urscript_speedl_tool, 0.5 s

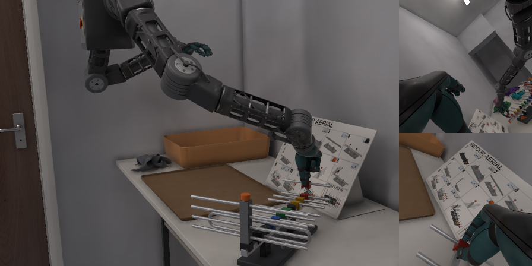R 307 452 1452, 0 100 4, 52 -3 85, 2, tips 16 35 124, 16 60 125, 7 44 63, -10 42 56. L -7 120 1973, 42 71 -56, -42 70 57, 96, tips 15 12 123, 21 -106 124, 4 -106 125, -13 -107 122. Base. Camera 579, -1 20 98, 100 4 0

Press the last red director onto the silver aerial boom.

speedl(in_tool([-0.016, -0.006, 0.016, 0.00, -0.02, 0.05]), a=5) # right
rq_move(255) # right
set_thumb([0.000, 0.000, 0.000]) # right
set_index([0.000, 0.000, 0.000]) # right
set_middle([0.000, 0.000, 0.000]) # right
set_ring([0.000, 0.000, 0.000]) # right
speedl(in_tool([0.000, 0.000, 0.000, 0.00, 0.00, 0.00]), a=5) # left
rq_move(0) # left
set_thumb([0.000, 0.000, 0.000]) # left
set_index([0.000, 0.000, 0.000]) # left
set_middle([0.000, 0.000, 0.000]) # left
set_ring([0.000, 0.000, 0.000]) # left
set_base([0.000, 0.000, 0.000])
